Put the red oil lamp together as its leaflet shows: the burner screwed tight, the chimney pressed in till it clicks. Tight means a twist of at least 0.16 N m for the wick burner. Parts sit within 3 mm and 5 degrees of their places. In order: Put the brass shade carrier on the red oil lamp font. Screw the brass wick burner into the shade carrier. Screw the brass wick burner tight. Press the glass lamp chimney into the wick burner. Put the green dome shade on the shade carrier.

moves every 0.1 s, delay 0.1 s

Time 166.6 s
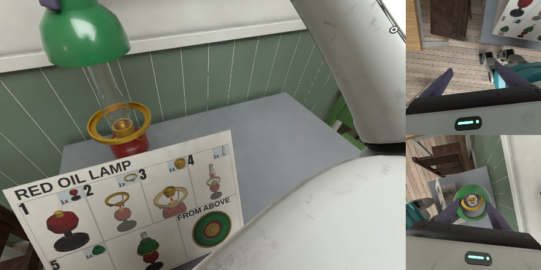C545 R440514343476597500503500600080e512487309 L415555209500600500580500560128e401505137 E463545

hold
hold
R501506500
R501514500
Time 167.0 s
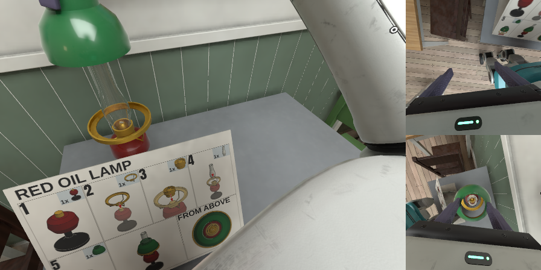C545 R440515343476597501503500600080e513487310 L415556209500600500580500560128e401505137 E463545

R501526501
R501537502
R501544501500500500500
R500546500
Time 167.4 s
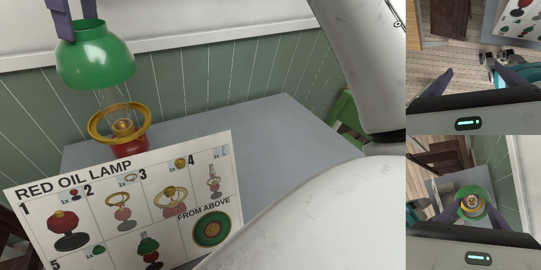C545 R440530344476597501503499600080e523490319 L415555209500600500580500560128e401505137 E463545

R500546499
R500544500
R501538500
R501531500
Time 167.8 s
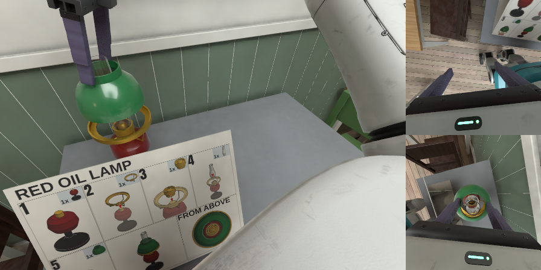C545 R440550344476597501503499600080e529497325 L415555209500600500580500560128e401505137 E463545

R500521499
R500512499
hold
R501500500
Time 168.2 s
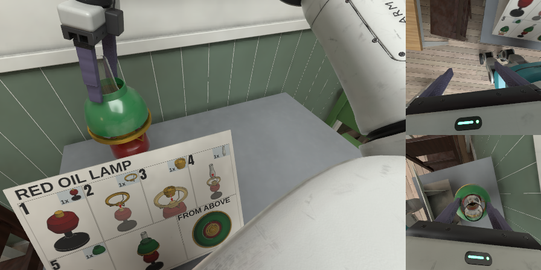C545 R440557343476597501503500600080e530499326 L415555209500600500580500560128e401505137 E463545

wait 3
R500500500
R500502500
R500503499e500497499
R500504499e501496498
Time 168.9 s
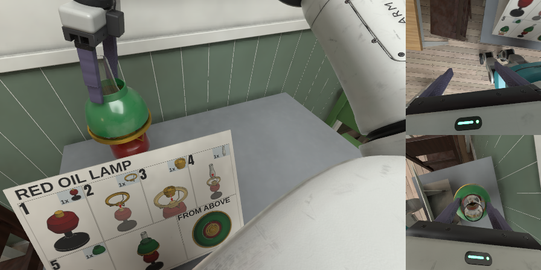C545 R440558343476597501503500600080e530499326 L415556209500600500580500560128e401505137 E463545

R500504499
R500504500
R500504500
R500504500
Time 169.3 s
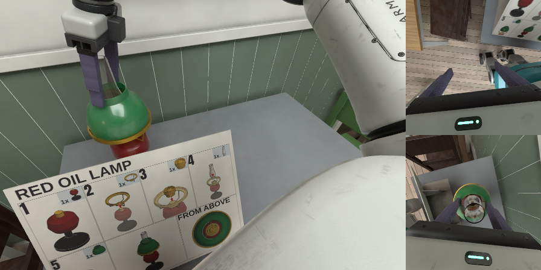C545 R440560343476597501503500600080e530499326 L415556209500600500580500560128e401505137 E463545

R500504500
R500503500e500498499
R500503500e500497498
hold
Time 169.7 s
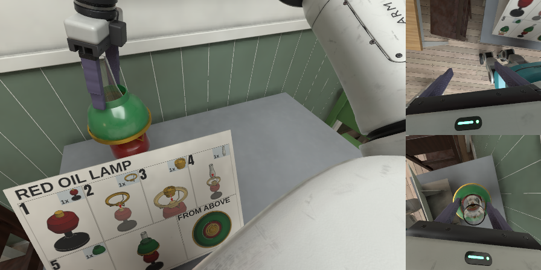C545 R440561343476597501503500600080e530499326 L415556209500600500580500560128e401505137 E463545

R500499500
hold
hold
hold
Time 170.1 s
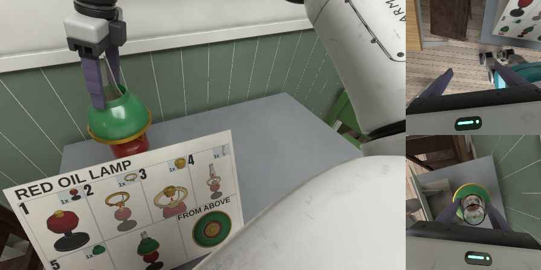C545 R440561343476597501503500600080e530498326 L415555209500600500580500560128e401505137 E463545

hold
hold
R500500500500500500518
hold
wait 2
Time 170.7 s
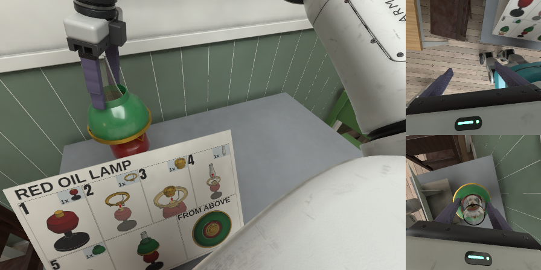C545 R440561343476597501503500600098e530498326 L415555209500600500580500560128e401505137 E463545

R501500500
R504496499
R508491499501500500505
R517484499
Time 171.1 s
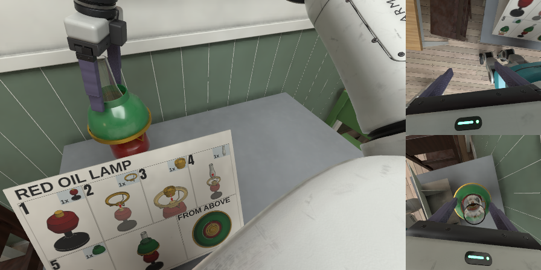C545 R441560343476597501503500600103e532497326 L415555209500600500580500560128e401505137 E463545

R528478499500500500510
R538474499
R544474498499500500509
R544476498
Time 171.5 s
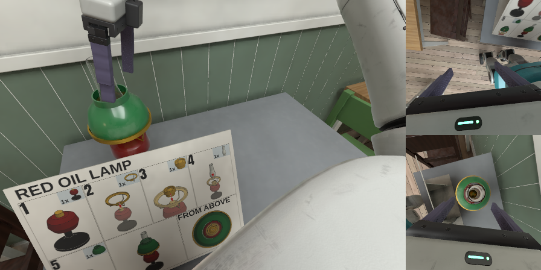C545 R455550343475597502503499600121e547494326 L415555209500600500580500560128e401505137 E463545

R540478498500500499505
R533482499
R526486499
R518490499
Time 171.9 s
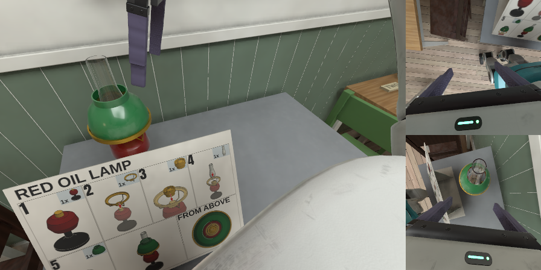C545 R471541342475597502503499600127e560493324 L415555209500600500580500560128e401505137 E463545

R511494500
R505497500
hold
R500500500
